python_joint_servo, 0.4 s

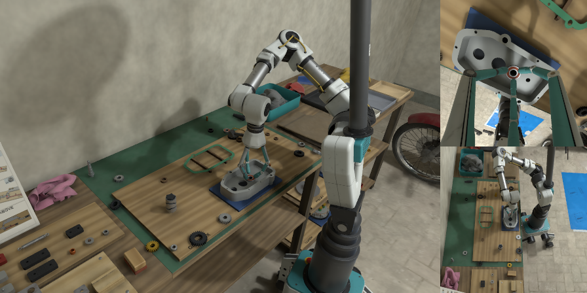R joints 135 13 -108 115 -65 70 16, 372 73 59, 0 0 -100, -24 -97 0, 26, tips 0 -21 199, 16 9 199, -16 9 199. Torso joints 184. Base. Camera -42 1008 872, 42 -71 -56, -85 -53 3
arm.servo_j([2.357, 0.233, -1.885, 2.009, -1.129, 1.216, 0.283])
arm.gripper.move(0.026)
arm.move_thumb(0.000, -0.021, 0.199)
arm.move_index(0.016, 0.009, 0.199)
arm.move_middle(-0.016, 0.009, 0.199)
torso.move(0.184)
base.move(0.000, 0.000, 0.000)

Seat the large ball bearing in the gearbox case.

arm.gripper.move(0.016)
arm.move_thumb(0.000, -0.014, 0.199)
arm.move_index(0.012, 0.007, 0.199)
arm.move_middle(-0.010, 0.006, 0.198)
